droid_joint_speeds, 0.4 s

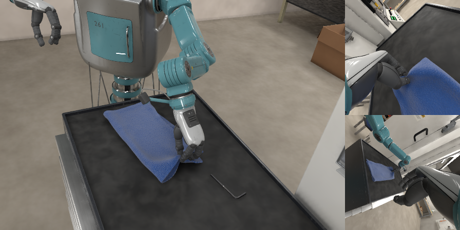R joints 138 29 -121 100 -27 19 122, 538 17 1097, 35 31 -88, 4 94 34, 32, tips 15 23 124, 21 70 126, 4 70 125. L joints 73 37 -30 60 20 -91 53, 651 483 918, -4 -6 -100, -56 -82 7, 0, tips 15 -32 124, 21 -47 124, 3 -43 124. Torso joints 238. Camera 1237 609 1488, -77 -22 -59, -33 94 8

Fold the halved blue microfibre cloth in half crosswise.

[0.00, 0.00, 0.00, 0.00, 0.00, 0.00, 0.00, 0.67, 0.000, 0.000, 0.000, 0.000, 0.000, 0.000, 0.000, 0.000, 0.000, 0.10, -0.01, 0.00, -0.05, -0.01, -0.05, -0.06, 1.00, 0.000, 0.000, 0.000, 0.000, 0.000, 0.000, 0.000, 0.000, 0.000, 0.000]
